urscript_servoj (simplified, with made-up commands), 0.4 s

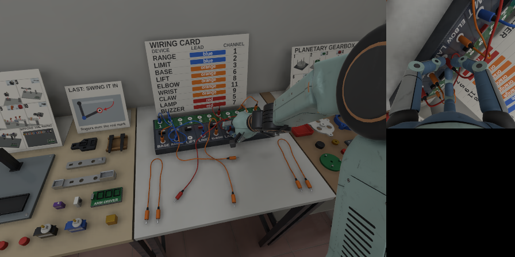R joints 14 15 117 95 22 -115, 546 -50 66, 64 20 -74, 73 17 67, 14, tips 0 -20 147, 12 2 143, -13 2 144. Torso joints 146. Base. Camera 63 195 598, 68 -13 -72, -19 -98 0
servoj([0.2446, 0.2681, 2.0499, 1.6603, 0.3922, -2.0030])
rq_move(230)
set_thumb([0.000, -0.020, 0.147])
set_index([0.012, 0.002, 0.143])
set_middle([-0.013, 0.002, 0.144])
set_torso([0.146])
set_base([0.000, 0.000, 0.0000])

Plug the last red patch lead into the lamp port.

servoj([0.2448, 0.2565, 2.0447, 1.6205, 0.3908, -1.9593])
rq_move(227)
set_thumb([0.000, -0.021, 0.147])
set_index([0.013, 0.004, 0.143])
set_middle([-0.013, 0.004, 0.144])
